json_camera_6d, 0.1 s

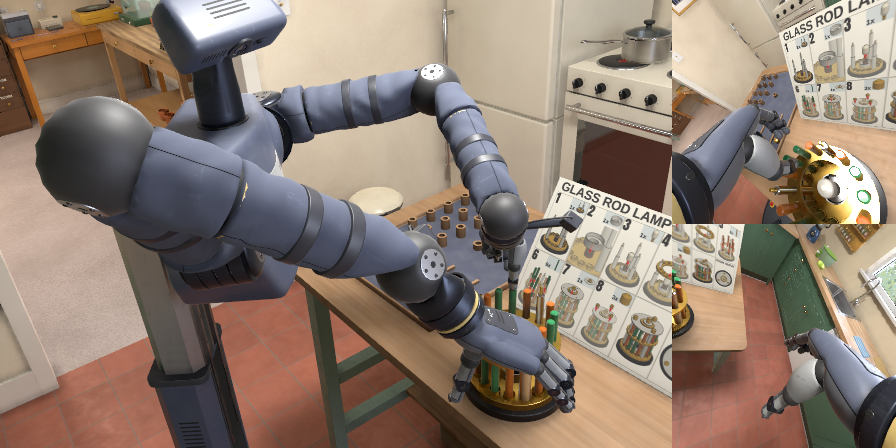R 200 196 734, 11 86 49, 99 -8 -8, 96, tips 15 -12 123, 21 106 124, 4 106 125, -13 107 122, -28 104 102. L 324 91 1145, 16 83 53, -19 56 -81, 40, tips 15 -20 125, 23 -75 125, 6 -74 125, -10 -40 66, -21 -39 59. Base. Camera 892, -11 -86 -49
{"right": {"position": [0.200, 0.196, 0.734], "rotation": [0.027, -0.498, 0.867, 0.994, -0.080, -0.077], "gripper": 0.096, "thumb": [0.015, -0.012, 0.123], "index": [0.021, 0.106, 0.124], "middle": [0.004, 0.106, 0.125], "ring": [-0.013, 0.107, 0.122], "little": [-0.028, 0.104, 0.102]}, "left": {"position": [0.324, 0.091, 1.145], "rotation": [0.968, -0.030, -0.249, -0.190, 0.557, -0.808], "gripper": 0.040, "thumb": [0.015, -0.020, 0.125], "index": [0.023, -0.075, 0.125], "middle": [0.006, -0.074, 0.125], "ring": [-0.010, -0.040, 0.066], "little": [-0.021, -0.039, 0.059]}, "base": [0.000, 0.000, 0.000]}

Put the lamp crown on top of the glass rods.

{"right": {"position": [0.201, 0.196, 0.734], "rotation": [0.027, -0.498, 0.867, 0.994, -0.080, -0.077], "gripper": 0.096, "thumb": [0.015, -0.012, 0.123], "index": [0.021, 0.106, 0.124], "middle": [0.004, 0.106, 0.125], "ring": [-0.013, 0.107, 0.122], "little": [-0.028, 0.104, 0.102]}, "left": {"position": [0.317, 0.072, 1.146], "rotation": [0.968, -0.029, -0.247, -0.190, 0.558, -0.808], "gripper": 0.040, "thumb": [0.015, -0.019, 0.125], "index": [0.023, -0.075, 0.125], "middle": [0.006, -0.074, 0.125], "ring": [-0.010, -0.040, 0.065], "little": [-0.021, -0.039, 0.059]}, "base": [0.000, 0.000, 0.000]}
